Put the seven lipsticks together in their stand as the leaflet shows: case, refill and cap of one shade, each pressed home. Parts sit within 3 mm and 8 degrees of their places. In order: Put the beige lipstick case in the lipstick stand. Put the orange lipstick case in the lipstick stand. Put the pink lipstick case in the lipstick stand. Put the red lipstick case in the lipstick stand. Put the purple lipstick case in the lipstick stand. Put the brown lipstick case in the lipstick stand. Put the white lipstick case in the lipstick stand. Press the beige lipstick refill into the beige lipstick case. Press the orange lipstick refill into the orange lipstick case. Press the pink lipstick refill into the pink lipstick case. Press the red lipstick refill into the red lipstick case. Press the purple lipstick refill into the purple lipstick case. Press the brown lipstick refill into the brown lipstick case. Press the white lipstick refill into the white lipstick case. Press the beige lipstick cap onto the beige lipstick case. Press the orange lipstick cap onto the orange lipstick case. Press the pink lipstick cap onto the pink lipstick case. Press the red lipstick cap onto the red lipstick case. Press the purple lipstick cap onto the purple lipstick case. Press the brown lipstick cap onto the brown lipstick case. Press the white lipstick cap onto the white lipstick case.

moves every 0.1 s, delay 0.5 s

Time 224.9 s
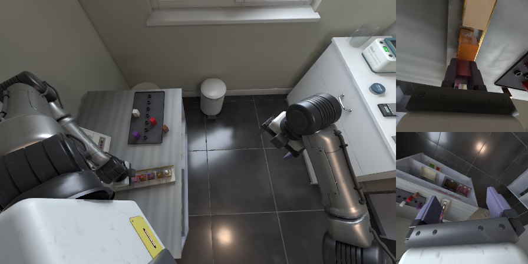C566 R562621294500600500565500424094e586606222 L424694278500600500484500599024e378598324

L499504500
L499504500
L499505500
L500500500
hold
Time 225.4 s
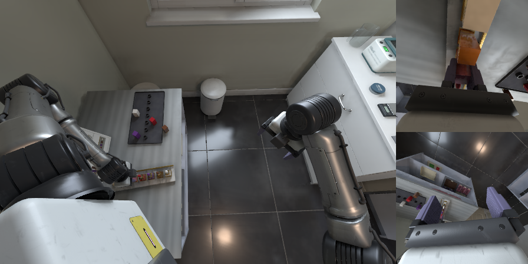C566 R562621294500600500565500424094e586606222 L424696278500600500484500599024e378599323

hold
hold
hold
hold
L499499500
L499498500
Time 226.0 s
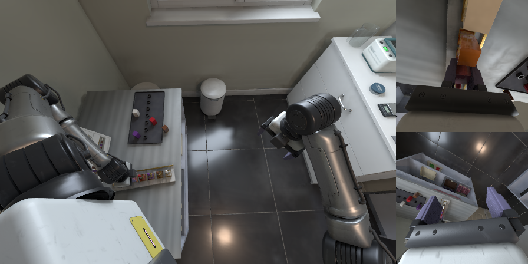C566 R562621294500600500565500424094e586606222 L424697278500600500484500599024e378600323

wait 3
L500501500
L500502500
L500503500
L500503500
hold
hold
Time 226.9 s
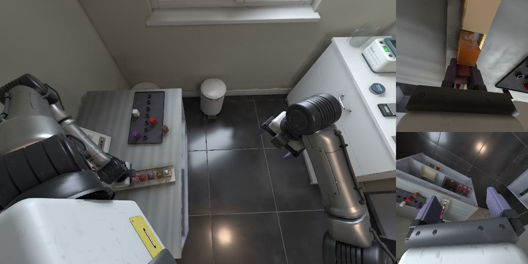C566 R562621294500600500565500424094e586606222 L424696278500600500484500599024e378599323

L500501500500500500516
L500500500
hold
hold
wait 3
L500496500
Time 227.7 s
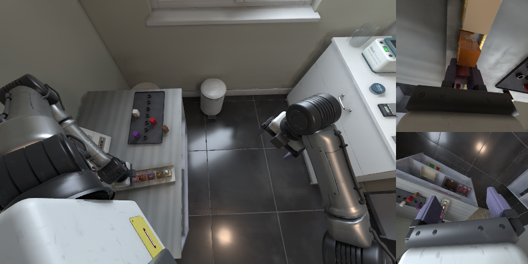C566 R562621294500600500565500424094e586606222 L424697278500600500484500599024e378600323

L500491500
L500482500
L501475502500499500500
L502472515500496500500
L505475529500492500500
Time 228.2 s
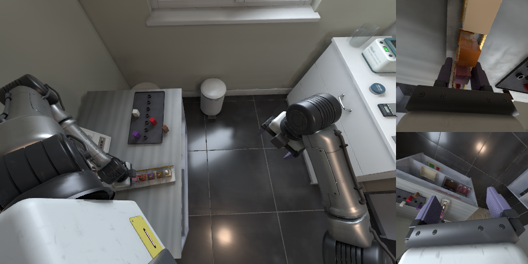C566 R562621294500600500565500424094e586606222 L424697278500600500484500599040e378600322

L508484541500489500500
L511494546500488500500
L510501549500488500500
L509503551500488500500
L508501550500487500500
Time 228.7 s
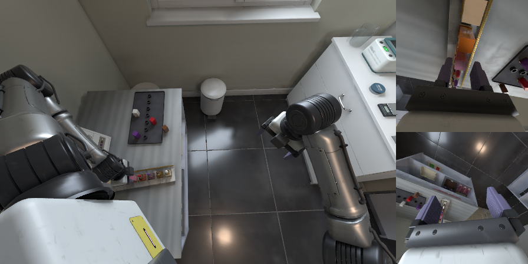C566 R562621294500600500565500424094e586606222 L424687280500600500482500598040e378592326

L508499548500487500500
L508500547500488500500
L507501548501488500500
L508502548501487499500
L510502548500487499500
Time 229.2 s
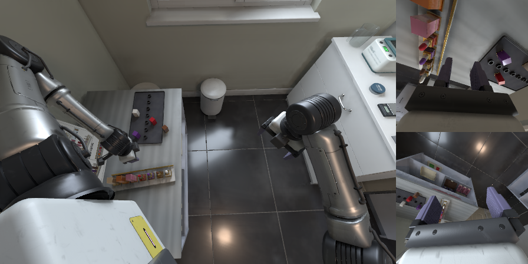C566 R562621294500600500565500424094e586606222 L428684303499600500462500593040e381578333

L511502547500487500500
L510503546500488500500
L508508545500488500500
L507516542500489500500
L506527530501492500500
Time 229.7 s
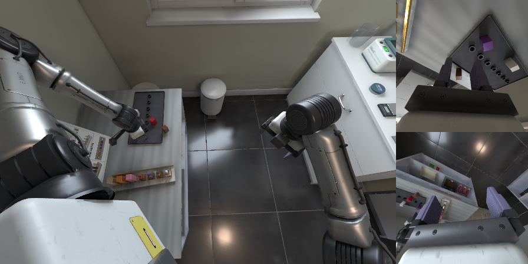C566 R562621294500600500565500424094e586606222 L432684328500600500442500581040e383573335

L504535517501495500500
L502536507
L500532503
L498526501
L497520501
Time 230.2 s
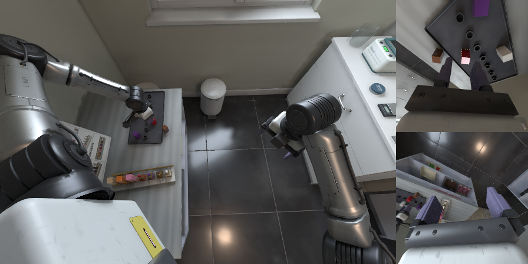C566 R562621294500600500565500424094e586606222 L437687352500600499426501567040e385581335

L498514500
L499509500
L500505499
L501503499
hold
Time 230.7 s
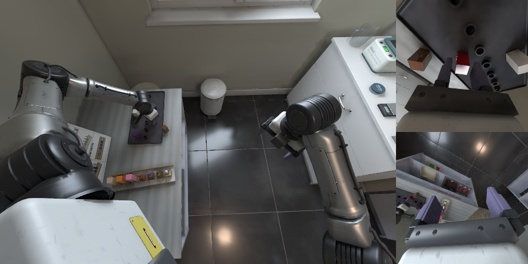C566 R562621294500600500565500424094e586606222 L438704357500600500423501563040e388598333

hold
L500499500500500500479
hold
hold
hold
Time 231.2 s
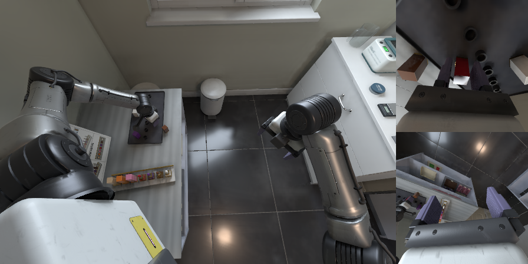C566 R562621294500600500565500424094e586606222 L438708357500600500423500563040e389601332

hold
hold
hold
hold
L500500500500500500492
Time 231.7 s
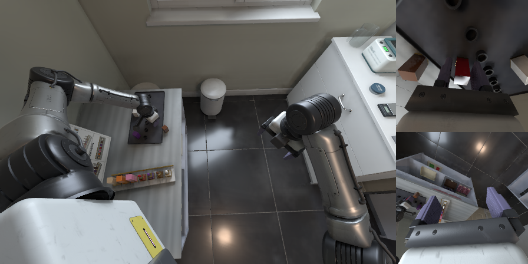C566 R562621294500600500565500424094e586606222 L438708357500600500423500563036e389601332

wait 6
L500495501
L501488501
L501477501
L500469500
L499461496500501500500
L499458489500503500500
L499462478499506500500
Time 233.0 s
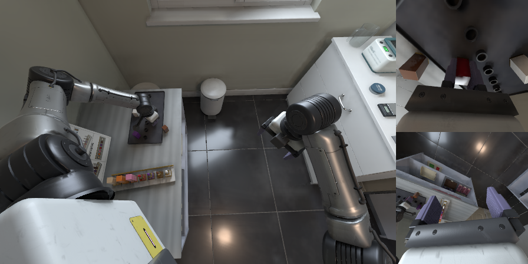C566 R562621294500600500565500424094e586606222 L438707357500600500423500563024e389601332

L498470467499509500500
L497481459499511500500
L498490455500512500500
L499496454500512500500
L499498453500512500500
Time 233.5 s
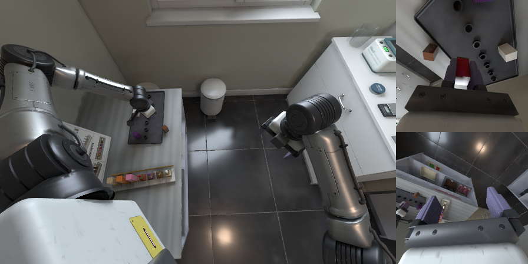C566 R562621294500600500565500424094e586606222 L438689354500600501425500566024e385586335

L498499452499513500500
L497501450499513500500
L496501450500513500500
L496501450500513500500
L497501451500513500500
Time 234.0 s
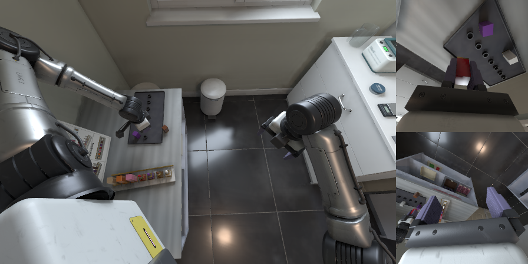C566 R562621294500600500565500424094e586606222 L437682332500600500439500579024e383574335

L497501451500512500500
L497500453499511500500
L497499458499511501500
L498499465500510501500
L499500470500508500500
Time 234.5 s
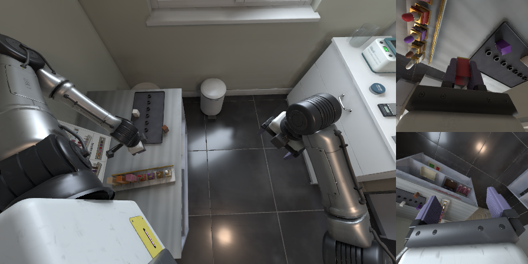C566 R562621294500600500565500424094e586606222 L435682307500600500460500591024e382578334

L499503476500506500500
L498506482500505500500
L499507490
L499507497500501500500
L500505500
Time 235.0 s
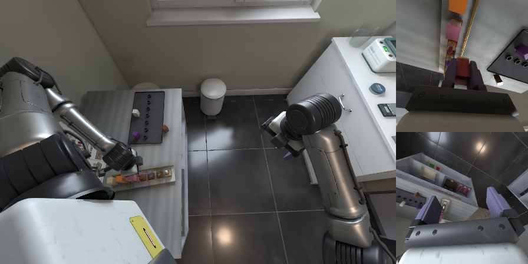C566 R562621294500600500565500424094e586606222 L434681285500600500478500598024e380591328

L500503500
hold
hold
hold
L500501501
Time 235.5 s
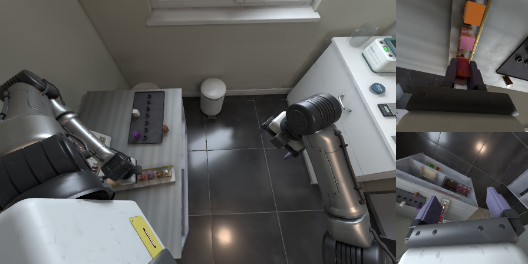C566 R562621294500600500565500424094e586606222 L434684279500600500484500599024e379598324

L501502501
L501504502
L501505502
L500506501
L500506500
L500506500
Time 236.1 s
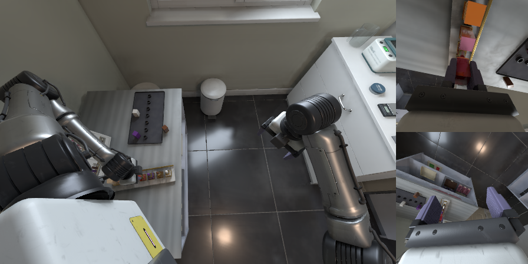C566 R562621294500600500565500424094e586606222 L434685279500600500484500599024e379598324

L500506500
L500506500
L501506500
L501506500
L500506500
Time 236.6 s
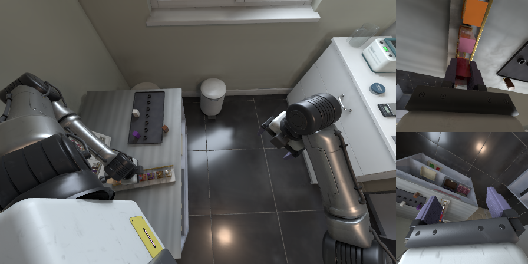C566 R562621294500600500565500424094e586606222 L434688280500600500484500599024e379600324

L499506500e503503501
L499506500
L500506500
L500507499
L500507499
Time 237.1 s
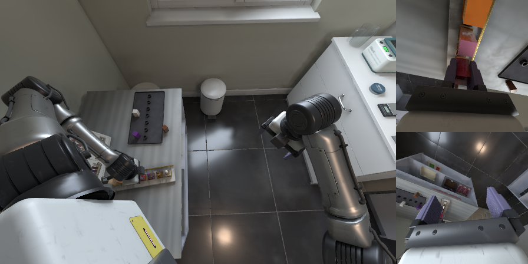C566 R562621294500600500565500424094e586606222 L434691280500600500484500599024e379602323

L500506500
L500506500
L500506500
L500505500
L500504500
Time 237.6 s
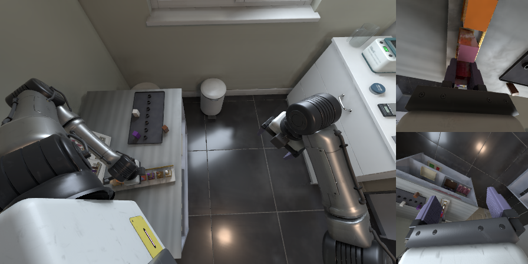C566 R562621294500600500565500424094e586606222 L434695279500600500484500599024e380604322

L500504500
L500500500
hold
hold
hold
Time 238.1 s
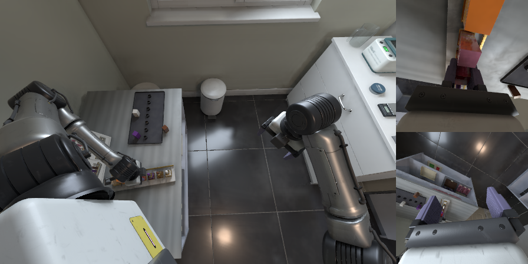C566 R562621294500600500565500424094e586606222 L434697279500600500484500599024e380606321

hold
hold
L500499500
L500498500
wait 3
L500501499
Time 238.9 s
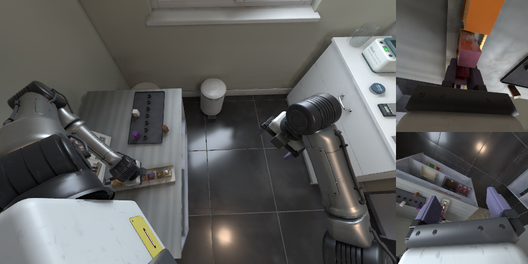C566 R562621294500600500565500424094e586606222 L434697279500600500484500599024e380606321

L500502499
L500502500
L500502501
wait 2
L500501500500500500516
L500500500
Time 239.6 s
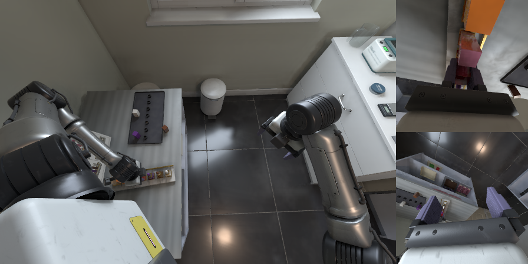C566 R562621294500600500565500424094e586606222 L434697279500600500484500599024e380606321

hold
hold
hold
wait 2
L499496501
L499491501
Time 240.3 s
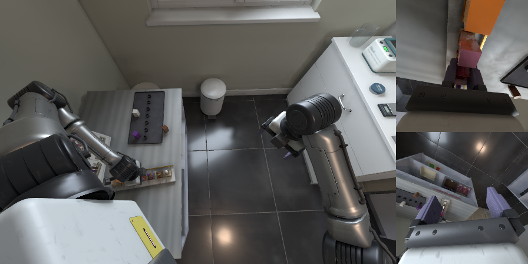C566 R562621294500600500565500424094e586606222 L434697279500600499484500599027e380606321

L500482500
L500475502500501500500
L497473513500505500500
L493477528501509500500
L489486539500511500500
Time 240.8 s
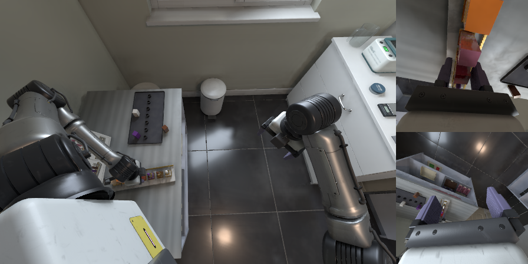C566 R562621294500600500565500424094e586606222 L434696279500600499484500599040e380605322

L487494544500513500500
L487497546500514500500
L487497546500515500500
L487498546500515500500
L487499547500514500500
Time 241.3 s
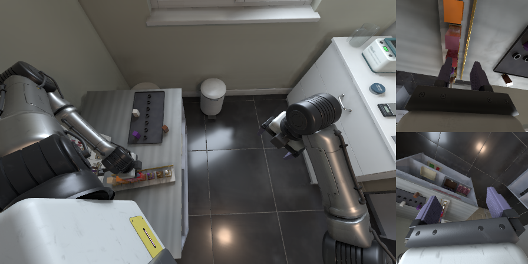C566 R562621294500600500565500424094e586606222 L432684287500600500492500600040e380593327

L487500547500514500500
L487503546500514500500
L487510543500514500500
L487519539500513500500
L491530528500509500500
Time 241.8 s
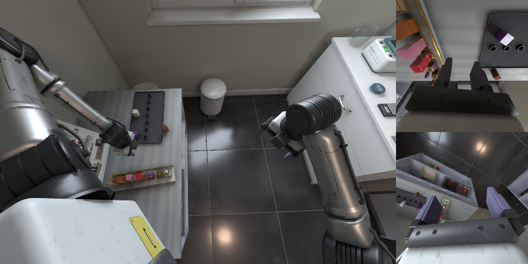C566 R562621294500600500565500424094e586606222 L425683310500600500518500598040e382573334

L494536518501506500500
L496535507
L498529503
L500524500
L500520499500500500500
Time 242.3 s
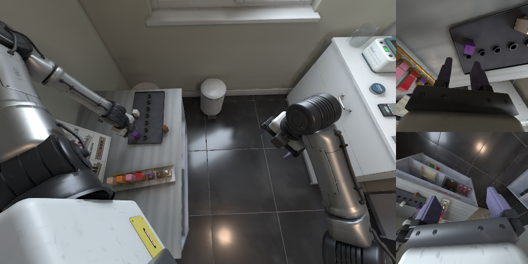C566 R562621294500600500565500424094e586606222 L419688333500600500541500591040e383567335

L500515499
L500510500
L501506501
L500504501
hold
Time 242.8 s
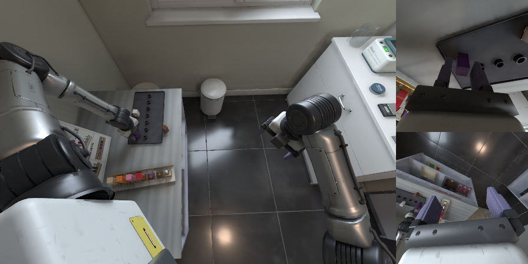C566 R562621294500600500565500424094e586606222 L417704336500600500544500590040e382583332

hold
L501499500500500500479
hold
L500500500
hold
